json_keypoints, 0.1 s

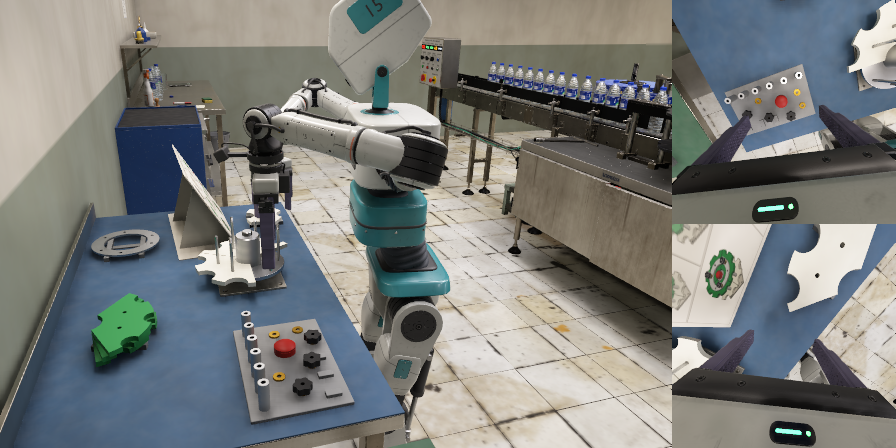R 365 -251 104, 0 1 -100, -81 -58 -1, 110. L 360 387 255, 0 -1 -100, 0 -100 1, 128. Base. Camera 324 1375 699, -9 -92 -37, -100 10 1
{"right": {"points": [364.7, -252.3, 223.6, 417.7, -213.2, 104.0, 312.2, -289.3, 103.2]}, "left": {"points": [359.6, 388.2, 375.0, 359.7, 313.4, 255.5, 359.5, 461.4, 254.6]}, "base": [0.0, 0.0, 0.000]}

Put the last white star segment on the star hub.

{"right": {"points": [373.5, -299.4, 215.7, 436.7, -284.2, 95.6, 310.1, -314.5, 95.7]}, "left": {"points": [359.6, 388.1, 374.9, 359.8, 313.6, 255.3, 359.5, 461.5, 254.6]}, "base": [-0.2, 0.0, 0.000]}
